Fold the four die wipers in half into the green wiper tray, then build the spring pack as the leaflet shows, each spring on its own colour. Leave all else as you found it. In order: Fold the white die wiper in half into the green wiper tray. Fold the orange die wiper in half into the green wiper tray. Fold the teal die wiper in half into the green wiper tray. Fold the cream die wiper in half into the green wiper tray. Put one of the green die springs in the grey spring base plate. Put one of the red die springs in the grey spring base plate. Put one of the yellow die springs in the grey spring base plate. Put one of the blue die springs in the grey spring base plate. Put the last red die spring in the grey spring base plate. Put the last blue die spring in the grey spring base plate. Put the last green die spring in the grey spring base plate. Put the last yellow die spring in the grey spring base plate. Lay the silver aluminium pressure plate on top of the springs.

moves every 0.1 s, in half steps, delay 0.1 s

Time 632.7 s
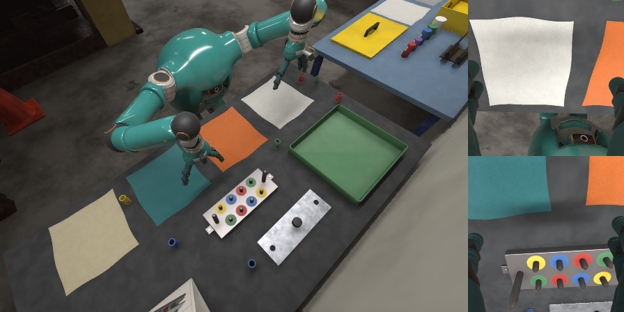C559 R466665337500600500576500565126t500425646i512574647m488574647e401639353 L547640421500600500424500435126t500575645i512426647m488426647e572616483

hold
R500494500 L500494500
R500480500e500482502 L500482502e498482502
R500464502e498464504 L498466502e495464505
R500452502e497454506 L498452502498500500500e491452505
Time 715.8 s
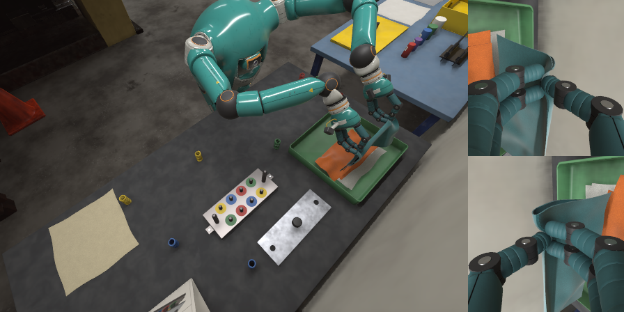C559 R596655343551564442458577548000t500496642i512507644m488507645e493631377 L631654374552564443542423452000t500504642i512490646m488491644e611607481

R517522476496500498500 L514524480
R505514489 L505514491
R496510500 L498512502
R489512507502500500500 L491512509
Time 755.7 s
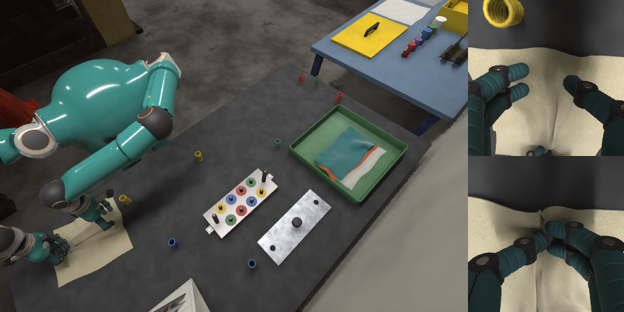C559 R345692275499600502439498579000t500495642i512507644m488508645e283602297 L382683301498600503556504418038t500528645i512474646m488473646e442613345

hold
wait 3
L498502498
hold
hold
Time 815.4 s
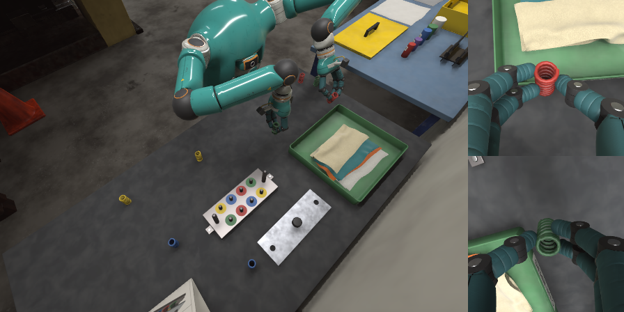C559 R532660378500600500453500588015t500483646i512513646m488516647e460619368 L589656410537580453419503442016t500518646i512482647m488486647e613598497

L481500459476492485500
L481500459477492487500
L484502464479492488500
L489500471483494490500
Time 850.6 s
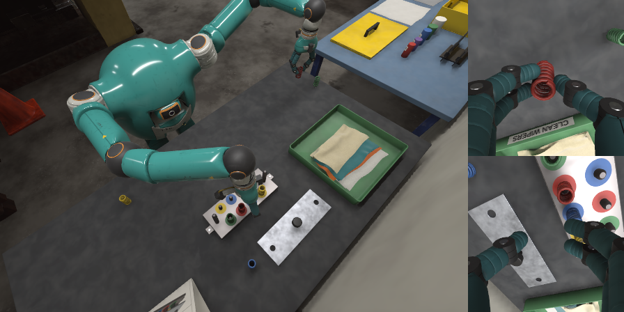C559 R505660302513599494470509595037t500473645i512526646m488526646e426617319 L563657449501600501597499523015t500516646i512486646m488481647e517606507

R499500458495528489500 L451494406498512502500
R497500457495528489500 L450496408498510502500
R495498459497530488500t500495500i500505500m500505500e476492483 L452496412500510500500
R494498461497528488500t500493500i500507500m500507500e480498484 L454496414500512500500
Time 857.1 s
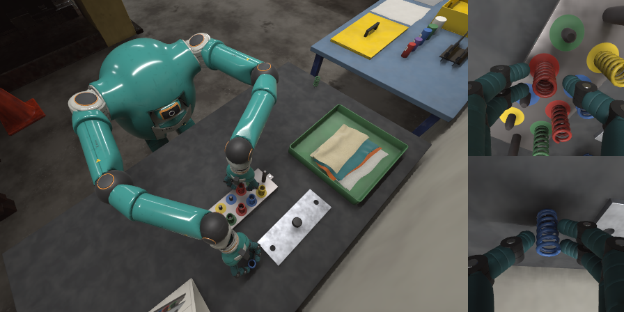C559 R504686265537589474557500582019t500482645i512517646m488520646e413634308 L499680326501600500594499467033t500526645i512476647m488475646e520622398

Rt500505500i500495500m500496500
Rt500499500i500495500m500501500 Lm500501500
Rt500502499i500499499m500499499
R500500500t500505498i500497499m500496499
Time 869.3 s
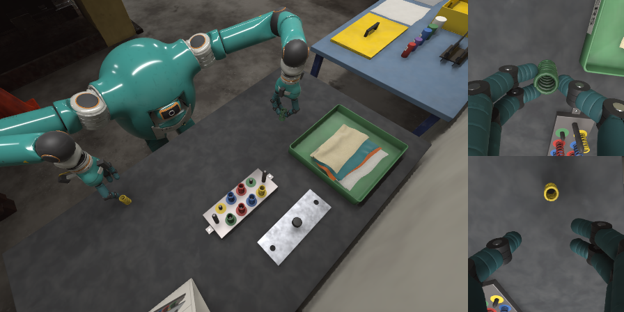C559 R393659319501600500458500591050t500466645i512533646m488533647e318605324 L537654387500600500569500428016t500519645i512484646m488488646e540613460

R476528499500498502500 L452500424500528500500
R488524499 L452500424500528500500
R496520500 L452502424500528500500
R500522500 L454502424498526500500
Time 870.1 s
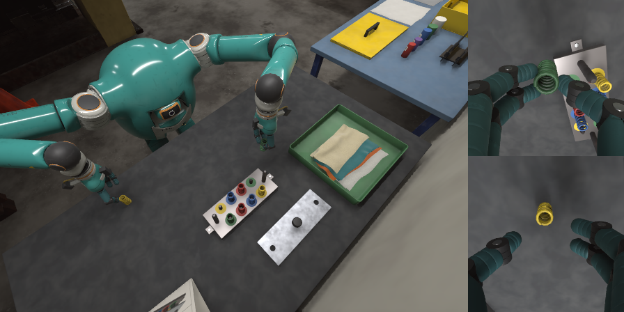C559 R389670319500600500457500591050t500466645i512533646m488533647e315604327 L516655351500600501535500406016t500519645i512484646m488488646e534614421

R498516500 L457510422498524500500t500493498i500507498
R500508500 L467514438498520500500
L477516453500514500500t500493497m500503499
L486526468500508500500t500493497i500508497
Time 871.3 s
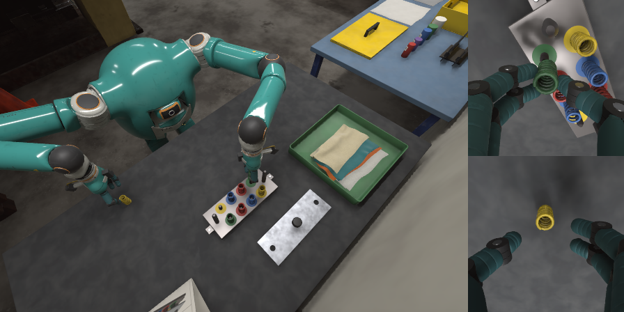C559 R389673319500600500457500590050t500466645i512533646m488533647e315605326 L507671334500600500518500402015t500518645i512484646m488488646e527621406

L502516500
L500508500
hold
hold
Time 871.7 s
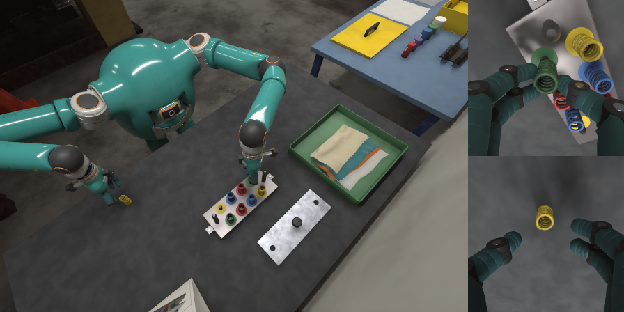C559 R389672319500600500457500591050t500466645i512533646m488533647e315605326 L508673334500600500518500402015t500518645i512484646m488488646e527622406

R498508496 L496502500505500495500
R497516494 L494502501509500491500
R496524496 L494502499509500491500
R498528500 L496500500507500493500
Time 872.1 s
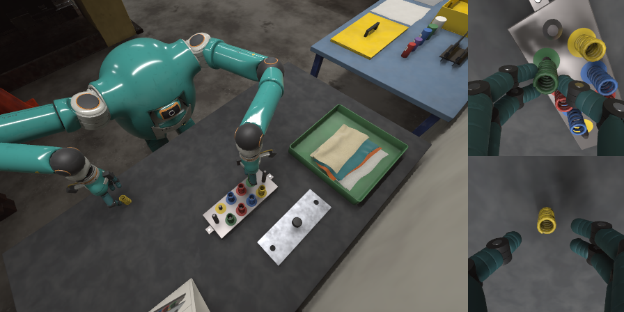C559 R389676318500600500458500591050t500466645i512533646m488533647e315605326 L507673334505600505518504402015t500518645i512484646m488488646e525622403

R500532500 L498502500505500495500
R502532500
R500528500 L500504500
R500522500 L500506502
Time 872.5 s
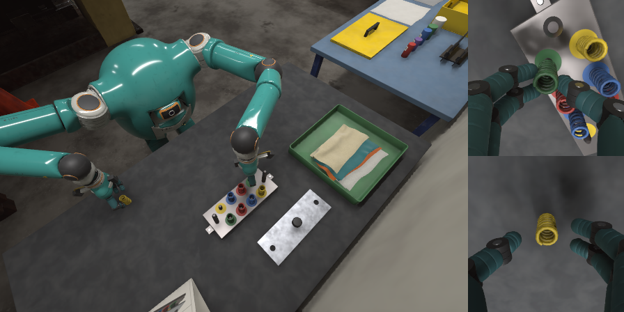C559 R389683318500600500458500591050t500466645i512533646m488533647e317606325 L507674334508599507518505402015t500518645i512484646m488488646e524621402

R500516500 L500512502
R500512500 L500516500
L498520500
L498520500
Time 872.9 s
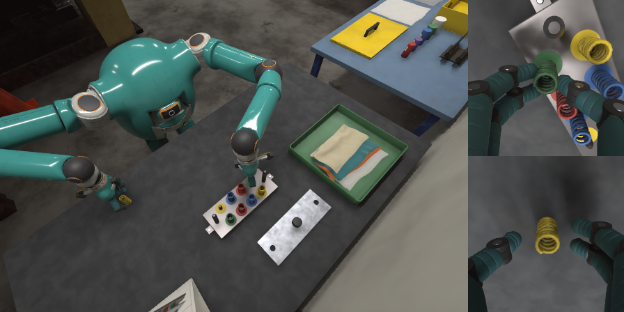C559 R389685318500600500457500591050t500466645i512533646m488533647e317606324 L506677335508599507518505402015t500518645i512484646m488488646e524623402

L500516500
L500510500
hold
L500502500
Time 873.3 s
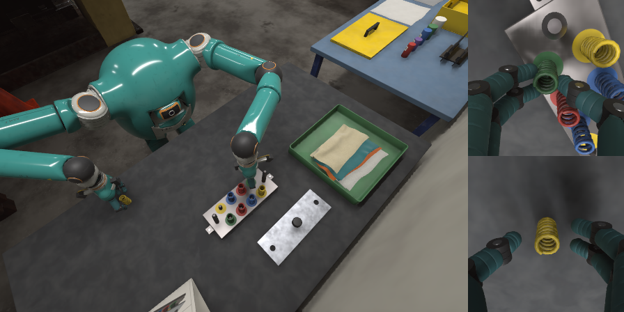C559 R389685318500600500457500590050t500466645i512533646m488533647e317606324 L506679335508599507518505402015t500518645i512484646m488488646e524624402

hold
hold
Rt500504500i500496500m500495500 Lt500497499i500505498m500501500
Ri500495500 Lt500499500i500502500
Rt500505500m500494500 Lt500501500i500499500m500499500
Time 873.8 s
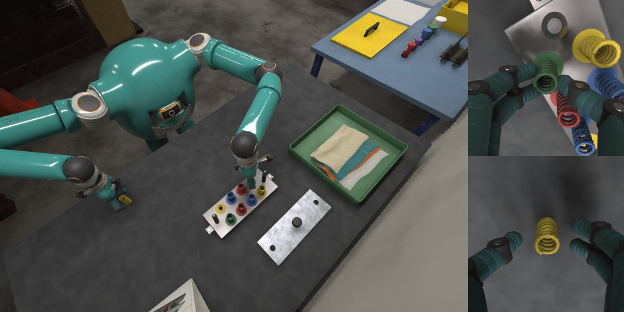C559 R389685318500600500457500591045t500468645i512531646m488530647e317606324 L506680335508599507518505402016t500519645i512484646m488488646e524624402

Rt500505500i500495500m500494500 Lt500502500i500498500m500498500
Rt500505500i500495500m500494500 Lt500503500i500496500m500496500
Rt500505500i500495500m500494500 Lt500504500i500496500m500495500
Rt500504500i500495500m500494500 Lt500505500i500494500m500490500
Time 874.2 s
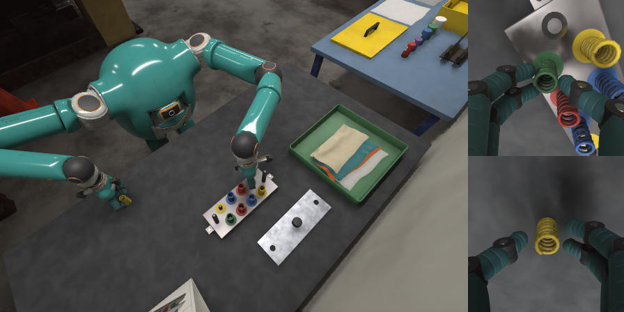C559 R389685318500600500457500591032t500475645i512524646m488523647e317606324 L506680335508599507518505402024t500523645i512480647m488484646e524624402

Rt500504500i500495500m500494500 Lt500503500
Rt500504500i500495500m500494500
Rt500504500i500495500m500494500 Lm500497500
Rt500504500i500495500m500494500
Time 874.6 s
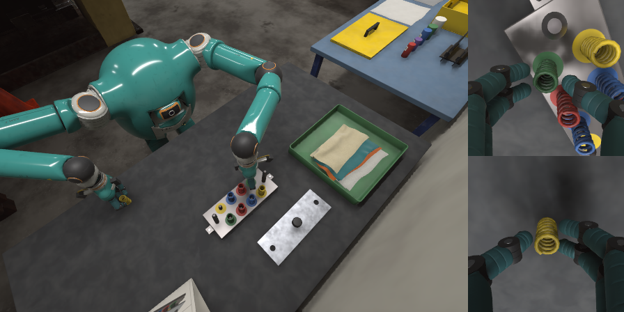C559 R389685318500600500457500591022t500479645i512519646m488517647e317606324 L506680335508599507518505402032t500525645i512476647m488476646e524624402

Rt500504500i500495500m500494499
Rt500499500i500495500m500499499
Rt500499500i500495500
Ri500495500
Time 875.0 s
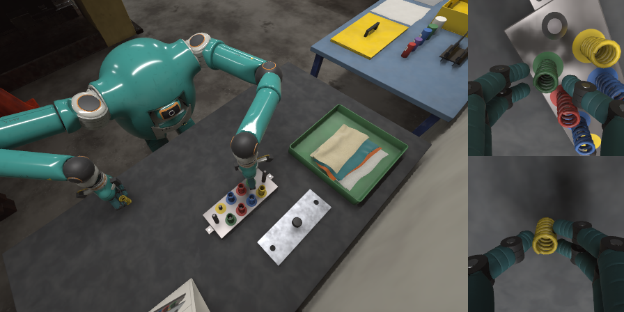C559 R389685318500600500457500590019t500479646i512513647m488516647e317606324 L506680335508599507518505402032t500525645i512476647m488476646e524624402

Ri500495500
Ri500495500
Rt500504499i500499499m500498499 L500498500
Rt500507498i500497498m500496499 L500486500
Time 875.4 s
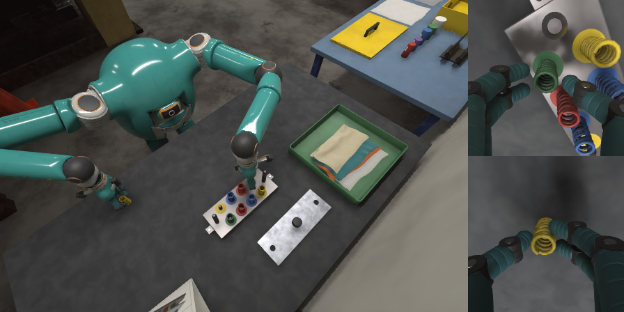C559 R389685318500600500457500591017t500478646i512511647m488515646e317606324 L506679335508599507518505402032t500525645i512476647m488476646e524624402

R500498498 L500470500
R498486500m500495499 L500448500
R498472500i500496499 L500432498
R502454498 L502432496500504500500
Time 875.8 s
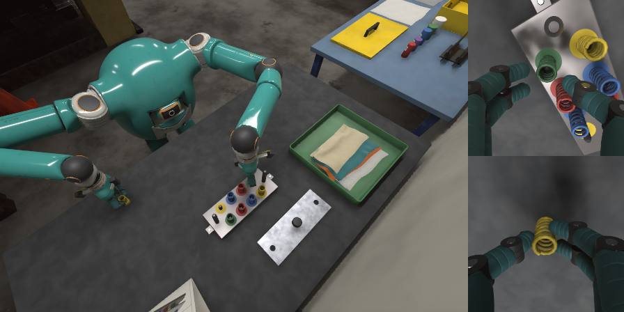C559 R388682318500600500457500591016t500480645i512511646m488515647e316605325 L507669334508600506518505402032t500525645i512476647m488476646e523619402

R508438497 L504444496498508500500
R523430497 L507464491494518497500
R535430494500498500500 L514482487491526495500
R543444495500492500500t500507498i500495498m500494498 L520490482491530495500
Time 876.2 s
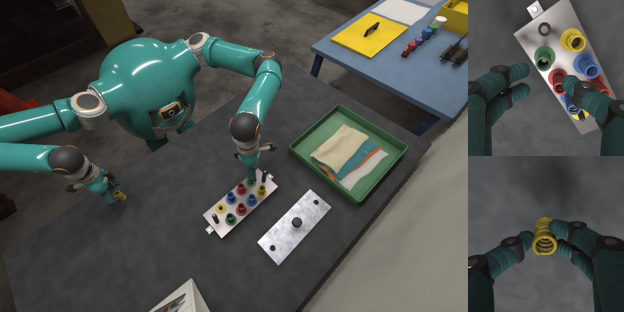C559 R393667317501600500457500590016t500480645i512511647m488515647e318606323 L508660333510599501506501400032t500525645i512476647m488476646e523615403

R549462498500486502500t500506498i500496498m500495498 L525494479490530497500
R561472497500480502500t500505498 L527496473488528497500
R573474498502476500500 L532498471489528495500
R581478499500476500500e590530438 L534498470491530495500
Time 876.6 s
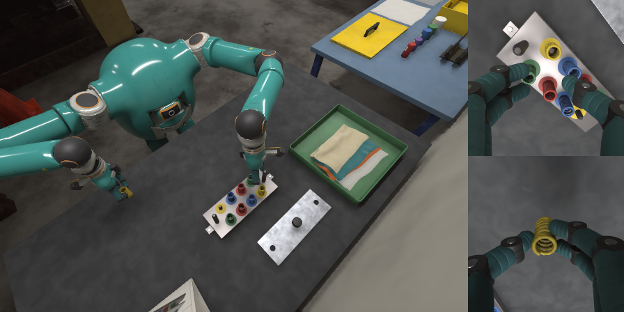C559 R406660317500600500445500583015t500480645i512511646m488515646e332610310 L514659327512599491484493402032t500525645i512476647m488476646e524615404

R585482500500476500500e601532443 L534498468491530495500t500504500i500496500m500496500
R589486498500476500500 L532500465488530497500t500513500i500488500m500487500
R591488497500476498500 L532500467489530495500t500513500i500487500m500487500
R589492496500476498500 L530500471491528491500
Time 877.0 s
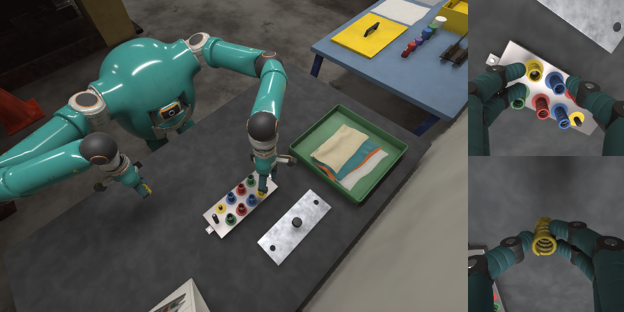C559 R428656316500600501429499570015t500480645i512511646m488515646e355616300 L523659318513597480458487410054t500536646i512465647m488465647e524616403

R585496494498476500500 L525500473493528489500
R586498492498476500500e583490494 L527500473493528487500
R585500494500478498500e578482501 L529500473493526487500
R585500496500480498500 L527502473496526485500
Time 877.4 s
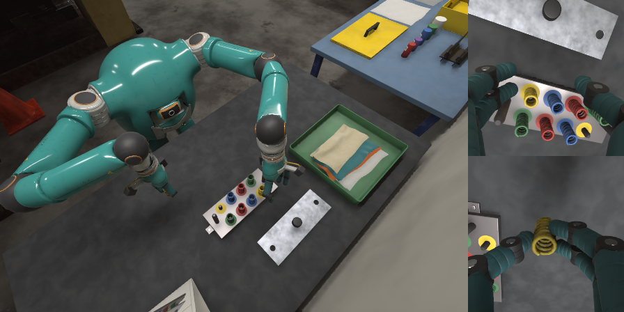C559 R447656315500600501417499556015t500480645i512511646m488515646e374616298 L529659312517595473439488421059t500538645i512462647m488463646e523616402

R585504498500480500500t500507498m500494498 L528504471496528485500
R583502498498480500500t500508498i500495499e575488513 L530500469494528485500
R581502495498480498500e571480516 L532506469496528485500
R577498493498480498500i500495498 L530506467496528485500
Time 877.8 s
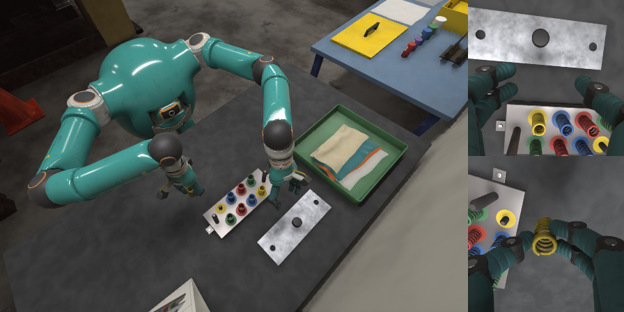C559 R463656314499600500411499545015t500480645i512511647m488515646e392614301 L535660306520592467425493435059t500538645i512462647m488463646e521618399

R572500490500482498500m500493498 L530508465496526485500
R560504485500484498500t500506498i500496498m500494498 L530506465495524487500
R544518483498486500500t500507498 L528516469497520490500
R530526485498490498500t500506498 L523522475497514494500
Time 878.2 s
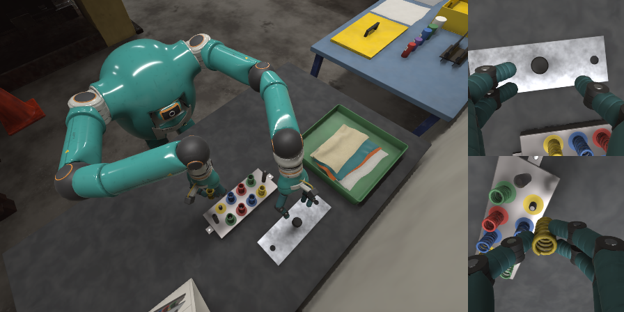C559 R476658311499600500406499533015t500480645i512511646m488515647e404616305 L541662299522589461414499450059t500538645i512462647m488463646e517621395

R519528488500494498500t500505498i500497498m500495498 L516526480498508496500
R509522493 L509522489
R502518498i500497499 L502516496
R500522502 L500516502
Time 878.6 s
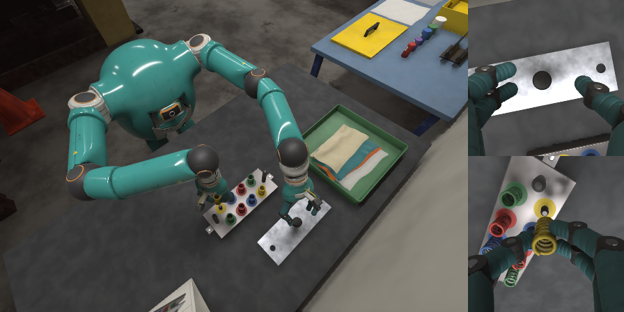C559 R479663310500600501405500530015t500480645i512511646m488515646e406619305 L544667296522589460412500453059t500538645i512462647m488463646e514623392

R500528502 L500520502
R500530500 L500522500
R500528500e494510497 L498522500
R498524500e496502500 L498518500
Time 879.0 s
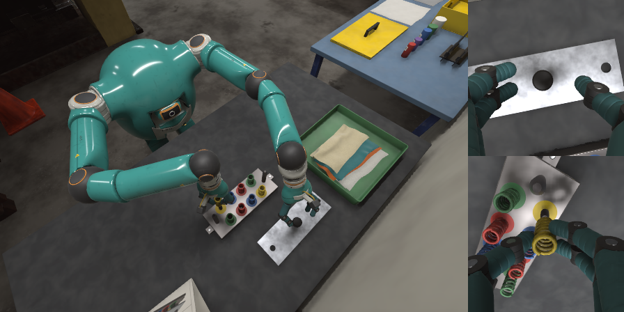C559 R479670310500600500405500530015t500480645i512511646m488515646e405622304 L543671296522589460412500453059t500538645i512462647m488463646e516626393

R498516500e498502500 L498514500
R500510500e498508498
Re498508498 L500506502
hold
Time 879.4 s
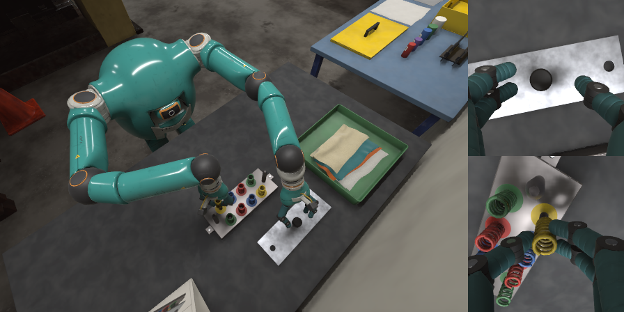C559 R479672310500600501405500530015t500480645i512511646m488515646e405623304 L543674297522589460412500453059t500538645i512462647m488463646e516627393

hold
hold
R500502500
hold
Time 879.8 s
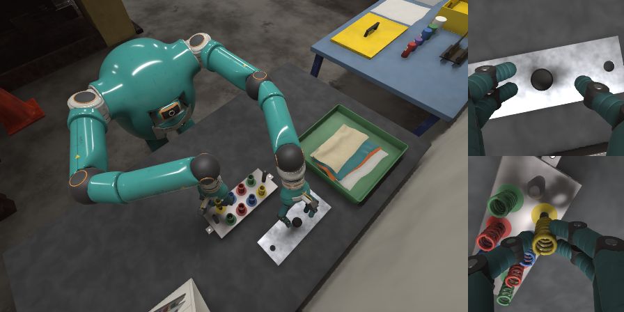C559 R479672310500600500405500530015t500480645i512511646m488515646e405623304 L543673296522589460412500453059t500538645i512462647m488463646e516626393

R500502500
hold
hold
hold
R502502500 L504508500
